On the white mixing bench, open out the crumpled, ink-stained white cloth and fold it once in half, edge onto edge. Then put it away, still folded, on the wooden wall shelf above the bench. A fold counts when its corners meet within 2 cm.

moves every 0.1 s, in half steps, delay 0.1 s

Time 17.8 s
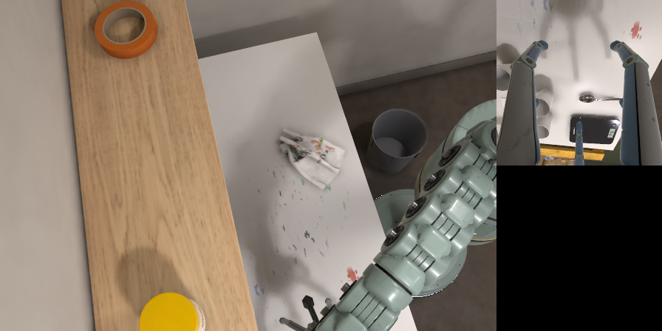C569 R522800251500600500584500446182t500400692i595469692m559581692r441581692l405469692e554699285

hold
R500506527500504500500t500506500i494502500m497495500r503495500l506502500
R498512569500508500500t500512500i489504500m493491500r507491500l511504500
R497512600500512500500t500511500i489503500m493491500r507491500l511504500
R498514607500512500500t500508500i490503500m494491500r506491500l510503500
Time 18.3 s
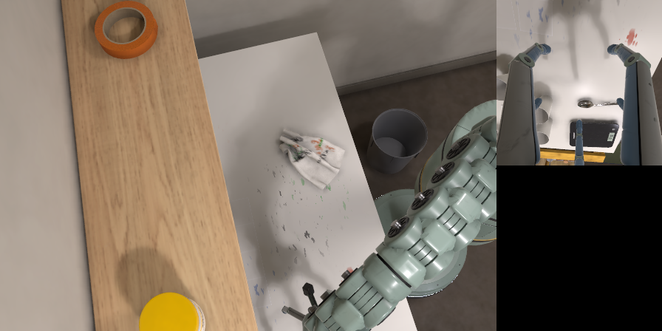C569 R522802263500600499582499442165t500411692i584473692m552572692r448572692l416473692e556694290

R498516605503512500500t500506500i490503500m494491500r506491500l510503500
R499516606503512500500t500505500i490503500m494491500r506491500l510503500
R497514606503512500500t500506500i490503500m494491500r506491500l510503500
R497516606503514500500t500507500i490503500m494491500r506491500l511503500
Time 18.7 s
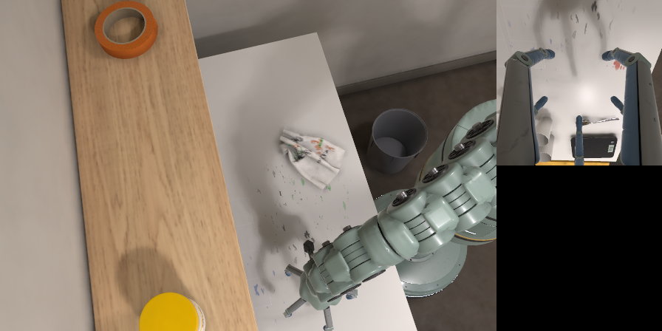C569 R521805285500600499576499435142t500419692i572477692m544561692r456561692l428477692e555689300

R498518607503514500500t500508500i490503500m494491500r506491500l511503500
R497514606503512500500t500508500i489503500m493491500r507491500l511503500
R498514607503512500500t500509500i489503500m493491500r507491500l511503500
R495516607503512500500t500509500i489504500m493491500r507491500l511504500
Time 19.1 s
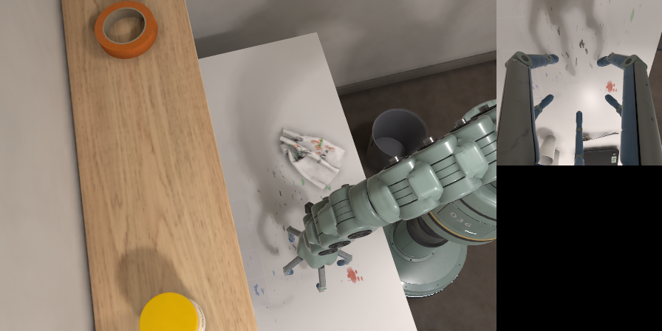C569 R521809308500600499570499428116t500430692i559481692m536549692r464549692l442481692e551688314

R498518607503512500500t500509500i489504500m493491500r507491500l511504500
R497516606503512500500t500509500i489504500m493490500r507490500l511504500
R499516606503514500500t500510500i489504500m493490500r507490500l511504500
R499518606503514500500t500510500i488504500m493490500r507490500l512504500
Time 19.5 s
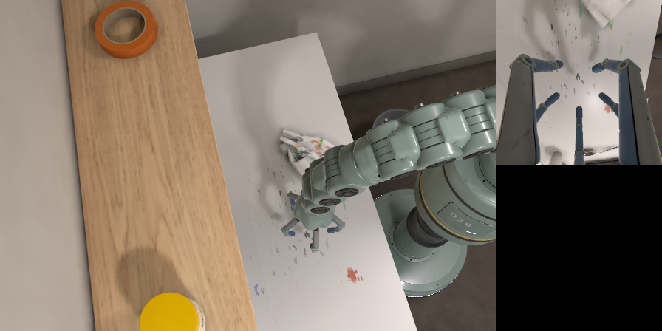C569 R521812330500600499563499422087t500442692i545486692m527537692r473537692l456486692e547688331

R498518605503512500500t500511500i490503500m497496500r503496500l505502500e487512574
R497516606503512500500t500512500i495502500m497495500r503495500l505502500e487514574
R495516607501512501500t500512500i497501500l503501500e491514579
R495516607501512501500t500501499i497501499m498497499r502497499l503501499
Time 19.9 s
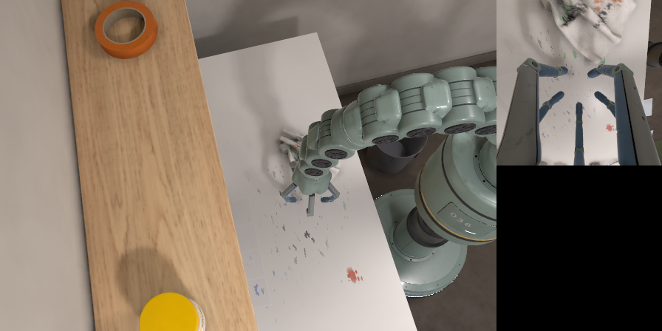C569 R520816352500600499555499417066t500457692i536488692m522531692r478531692l464488692e545691349

R497516606503514500500t500512497i482506495m488484495r512484495l519506495
R497516606503514500500t500504500i499500500m500499500r500499500l501500500
R499516606501512501500i504499501
R499518606500512500500t500499501
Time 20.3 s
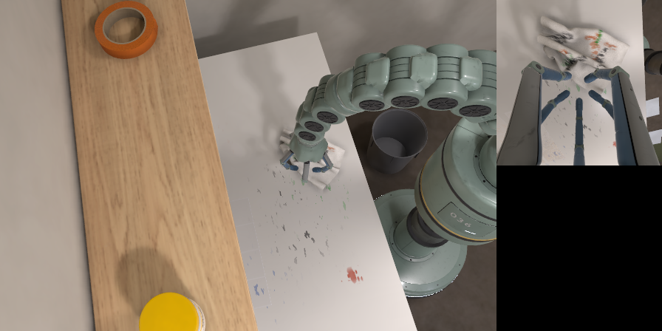C569 R520819375500600499547499412055t500463691i531490691m519526691r481526691l469490691e544695367

R499512579503510500500
R498504537t500501500
Ri501500500
R501500499500500500500
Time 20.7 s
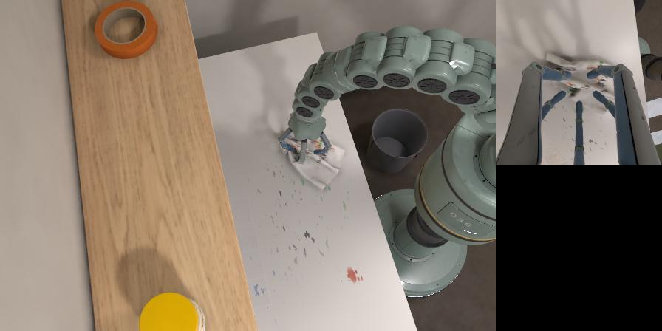C569 R520821385500600500543500410059t500464691i534489691m521529692r479529692l466489692e544697375

hold
hold
hold
R501504499
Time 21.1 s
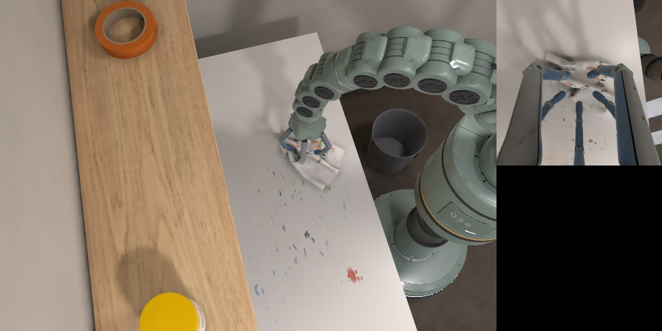C569 R520821385500600500543500410059t500464691i534489691m521529692r479529692l466489692e544697376

R501524499
R501546499
R503550500
R503540500
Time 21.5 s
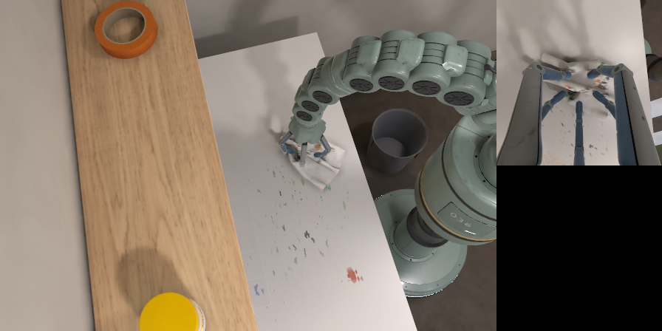C569 R520827385501600499543499410059t500464691i534489691m521529692r479529692l466489692e543701376

R503526500
R500520500
hold
hold
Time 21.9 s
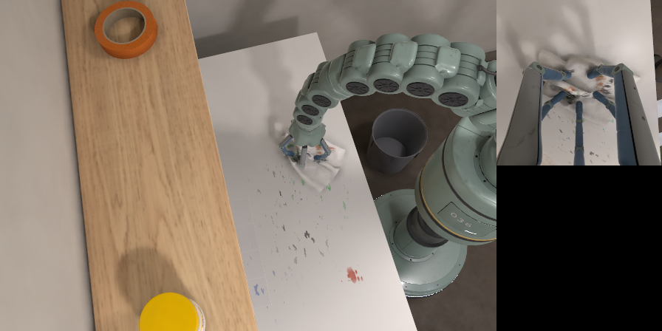C569 R520831385500600499543500410059t500464691i534489691m521529691r479529691l466489691e542705377

hold
R501510499i500500501l499500501
R501506499t500499500
Rm500500501l498499501
R503506500
Rm500500501
hold
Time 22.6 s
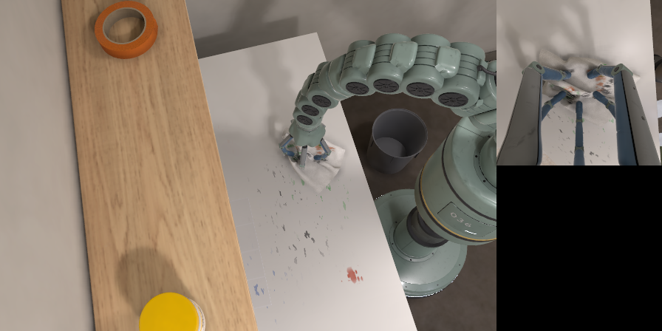C569 R520831385500600500543500410060t500463691i534489691m521529691r479529691l466489691e542705377

hold
Ri501500500
Rt500495500i507498500m504505501r496506500l492498500
Rt500490500i514495500m508511501r492510500l485495500
Rt500485500i521493500m513518501r488516500l478493500
Rt500484500i525492499m517524500r486520499l475492499
Rt500483500i528491498m520528499r484522498l473491498
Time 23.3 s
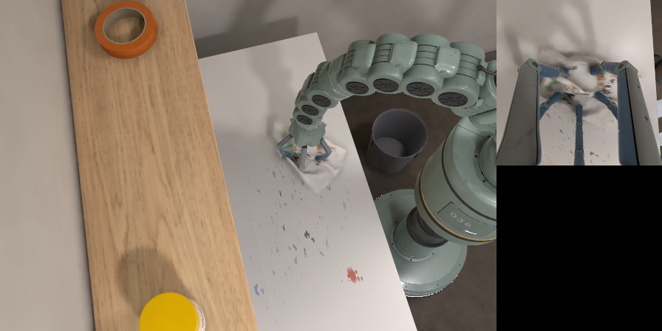C569 R520831385500600500543500410086t500450691i549484691m527538691r470542691l450484691e542705377

Rt500483500i528491497m522530497r486520498l472491497
R501504499t500481500i519494499m522530496r492511500l472491497
Rt500475499i508497501m519527494r495507501l480493498
Rt500472498i504499502m511515497r495507501l494498501
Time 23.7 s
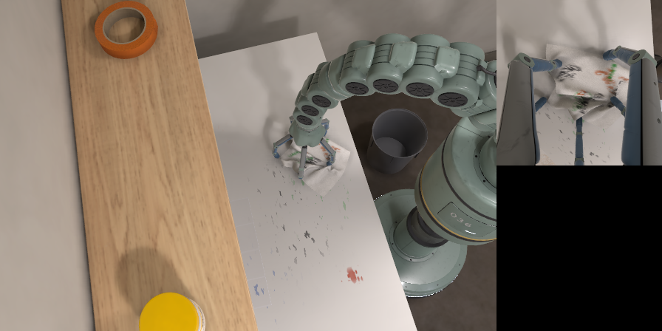C569 R520831385500600500543500410148t500428691i581474689m553573688r454564690l415472688e542705377

Rt500477498i507498502m501501503r492511501l499500503
Rt500487500i511496501m498498505r489516500l497499503
Rt500494501i512496500m499499504r488516499l493498502
Rt500498502i509497500m501501502r492511499
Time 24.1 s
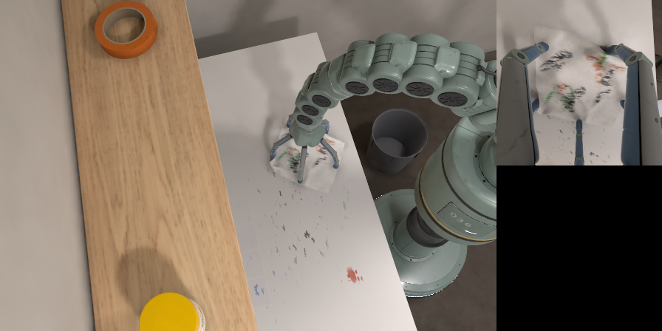C569 R520831385500600499543499410182t500400690i591471691m558580690r442580691l408470691e542706377

Ri506498500r496506499
Ri501500500r502497501
Rt500501500i498501500m499499501r504494502
Ri497501500r504494501
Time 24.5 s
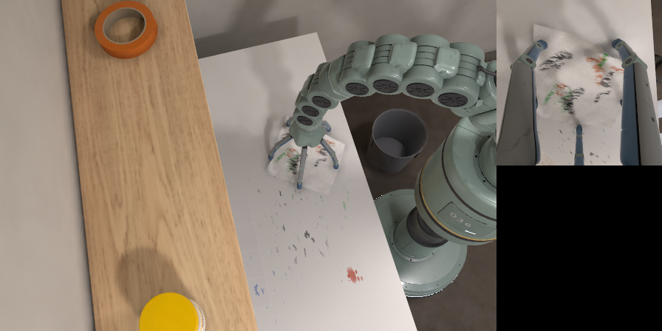C569 R520831385500600500543500410182t500399691i598468691m559582691r438585691l404469691e542705377

Rt500502500
Rr501499500
hold
Rt500501501m499498501
R503498500
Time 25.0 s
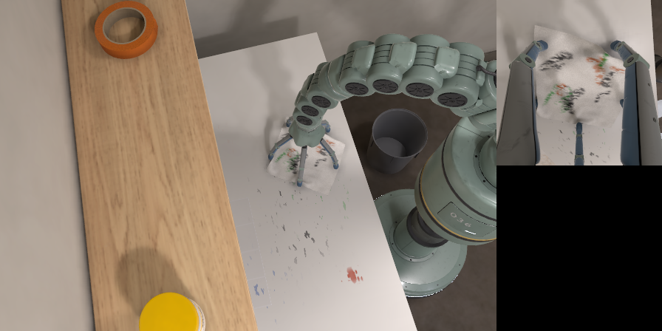C569 R520831385500600500543500410182t500400691i595469691m559582691r441581691l404469691e542705377

R503472500
R500442500
R497422500
R500420500t500499499m500501499
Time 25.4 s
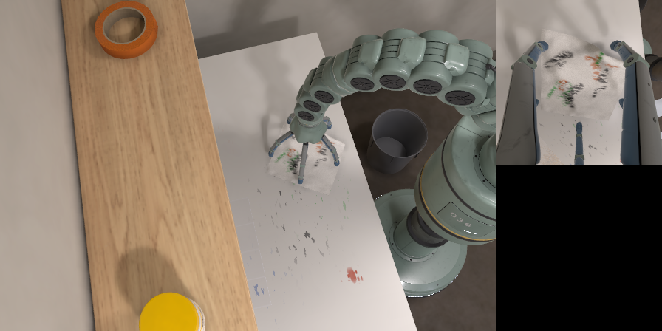C569 R521821385500600500543500410182t500401692i595469691m558580692r441581691l404469691e545697376

R499418501
R499422501e522442483
R497448500e512464486
hold
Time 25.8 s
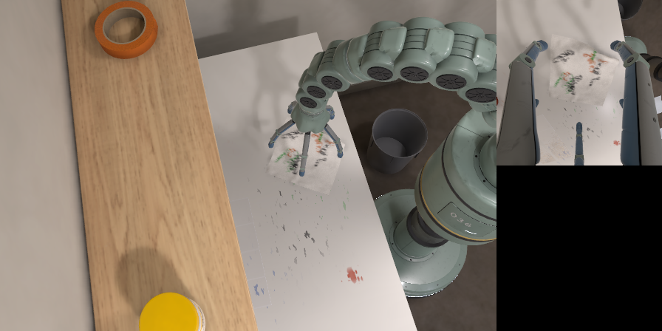C569 R520806385499600500543500410182t500400691i595469691m559581691r441581691l404469691e550685373

R500498500
hold
hold
R499538490t500506500i495502500m497495500r503496500l505502500
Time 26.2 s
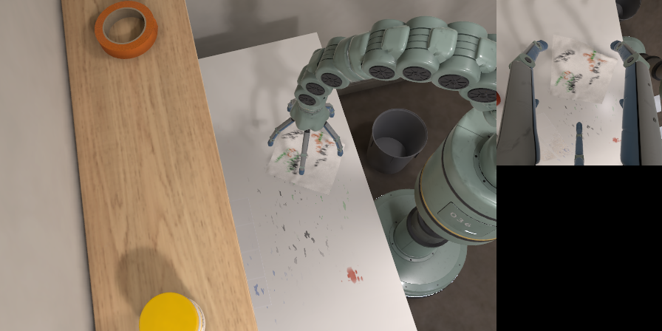C569 R521806385500600500543500410182t500400691i595469691m559581691r441581691l404469691e549685373

R498574480t500512500i489503500m493491500r506491500l510503500
R500592473t500512500i488504500m493490500r507490500l511504500
R498582474t500509500i489504500m493490500r507491500l511503500
R501552483t500506500i489504500m493490500r507491500l511504500
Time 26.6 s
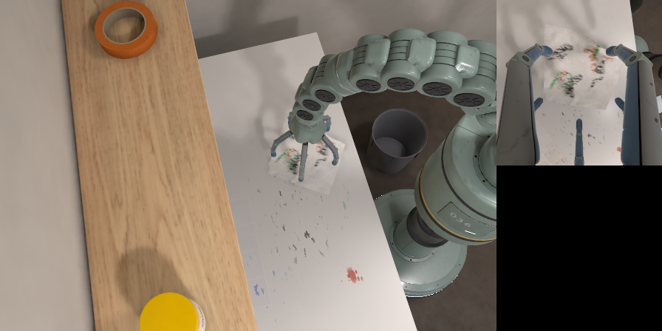C569 R521823381501600499543499410159t500414691i581474691m550569691r449570692l418473692e543698372

R499518496t500505500i489504500m493490500r507491500l511503500
R500502500t500506500i489504500m493490500r507491500l511503500
Rt500507500i489504500m494491500r507491500l511504500
Rt500508500i495502500m497496500r503496500l504501500
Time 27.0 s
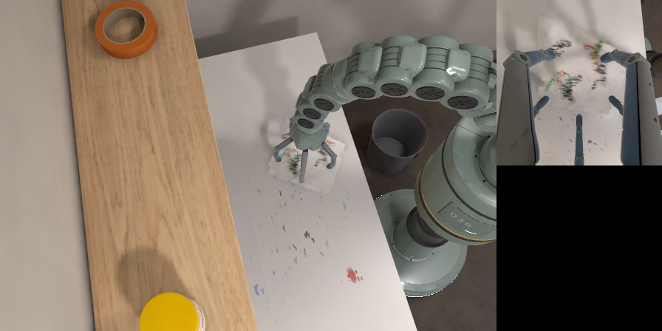C569 R520825380500600500543500410137t500421691i569478691m542558691r457559692l430477692e543700372

Rt500509500i496501500m498497500r503496500l504501500
Rt500509500l503501500
Rt500503501i489504500m493491500r507491500l511504500
Rt500518500i469510497m481474497r519473497l532510497
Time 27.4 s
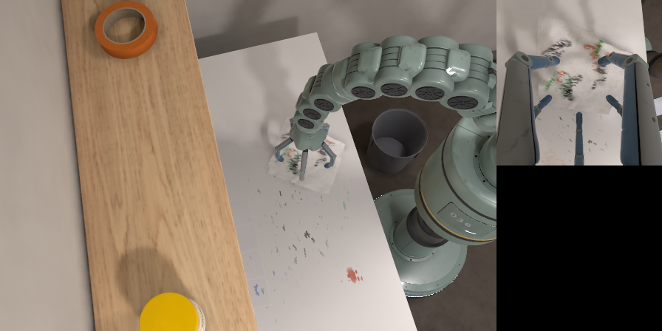C569 R520825380500600500543500410119t500432692i561480691m538552691r462553692l438480692e543700372

Rt500502500i502499500m501501500r499501500l499500500
hold
hold
hold
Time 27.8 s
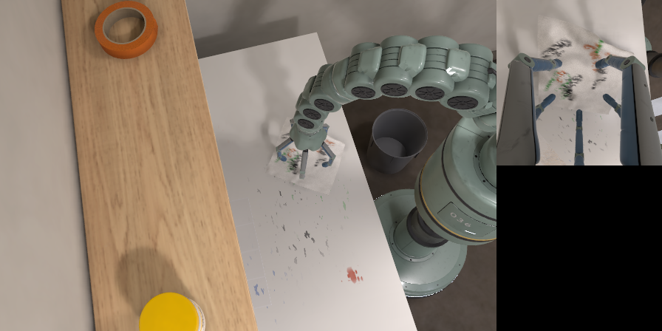C569 R520825380500600500543500410117t500435692i562480692m538552692r462553692l439480692e543700372

Ri501500500
hold
R500512500
R500530500
R500534500
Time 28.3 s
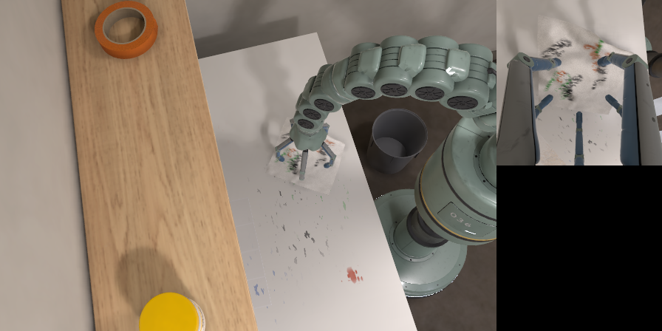C569 R520827380500600500543500410119t500434692i563480691m538553691r461554692l437480692e542702372

R500526500
R499512493
R497504481
R493502469
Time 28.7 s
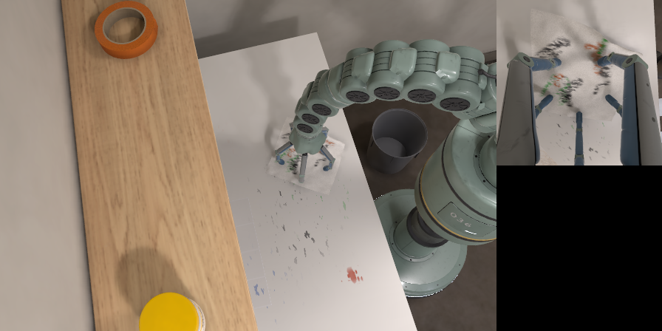C569 R520831379500600500543500410119t500434692i563479691m538553691r461553692l437480691e541705371

R492502461
R492502456
R492502453
R491502454l499500500
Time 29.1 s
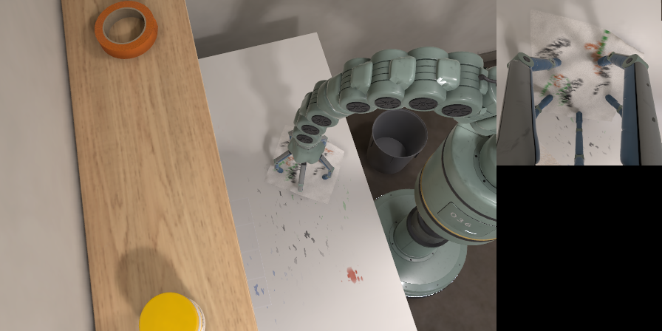C569 R519831371500600500543500410119t500434692i563479691m538553691r461553692l437480691e540705364

R491502454
R492474464
R497432481
R499400496
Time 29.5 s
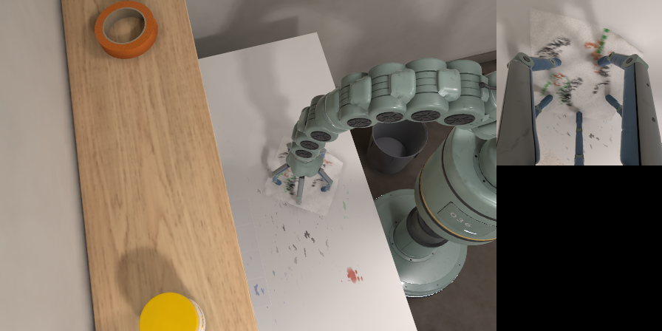C569 R517827363500600500543500410119t500434692i563480691m539553691r461554692l437479691e541699357

R503394500e536416486
R500420500
R503462500
R500492500
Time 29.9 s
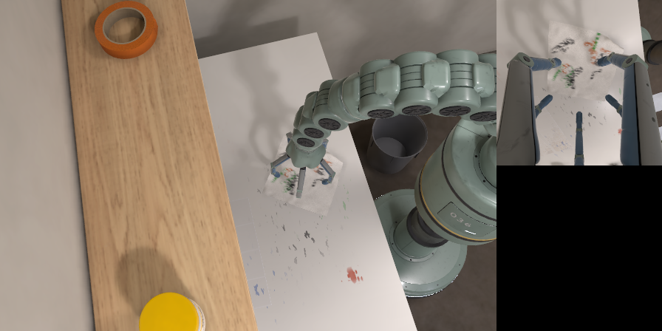C569 R517809363499600500543500410119t500434692i563480691m539553691r461554692l437479691e546686355

hold
hold
R502542511
R503582521
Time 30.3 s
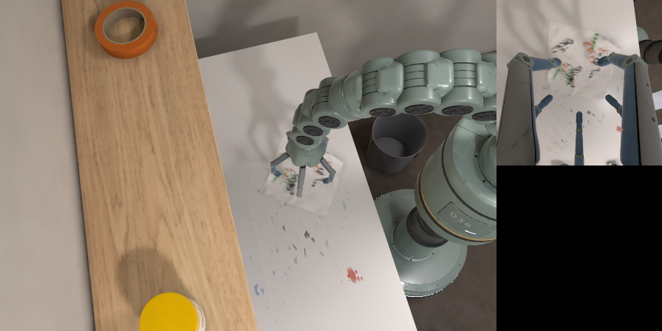C569 R517809363500600500543500410119t500434692i563480691m539553691r461554692l437479691e546687355

R505596526
R503584521
R501562513
R500540506
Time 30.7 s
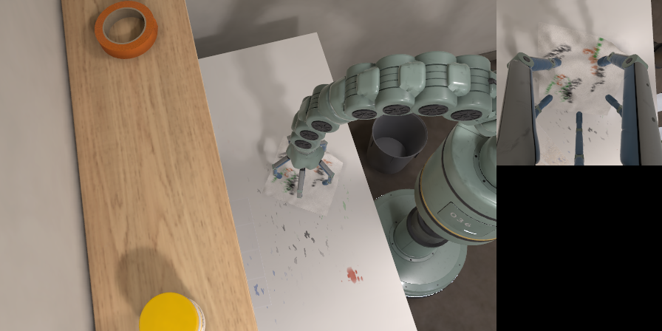C569 R518828367501600499543499410119t500434692i563480691m539553691r461554692l437479691e539703362

R508518503
R517504504
R529502508l501500500
R542502510
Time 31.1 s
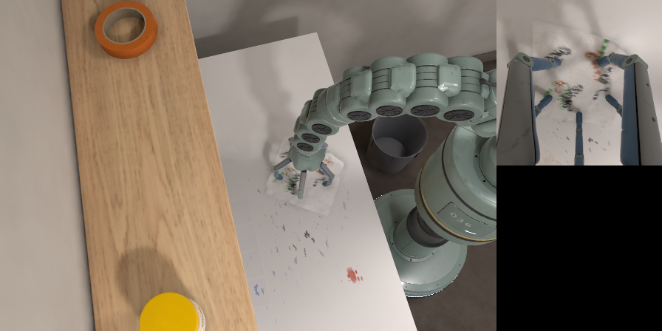C569 R520831368500600500543500410119t500434692i563480691m539553691r461554692l436479691e541704363

R553502511
R553502511
R553502511i501500500
R553502511
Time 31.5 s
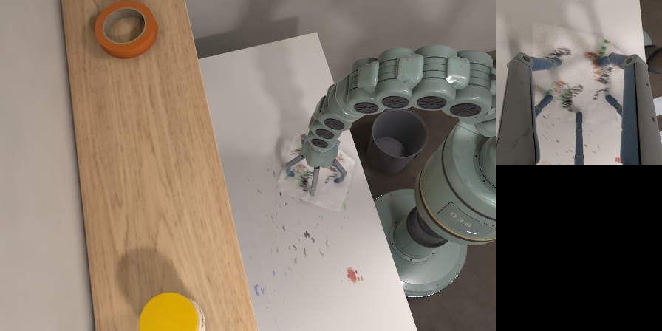C569 R530831371500600500543500410119t500434692i562480691m538553691r461554692l437479691e545702367

R550502511m501501500
R549502509
R532502506
Ri501500500
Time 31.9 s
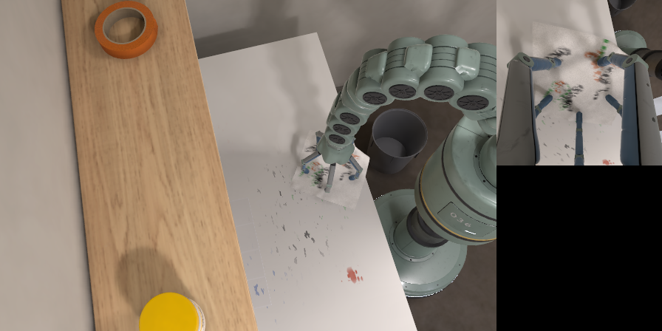C569 R540831373500600500543500410120t500434692i563480691m539553691r461554692l437479691e549700370

hold
R500502500i501500501
Ri501500501
hold
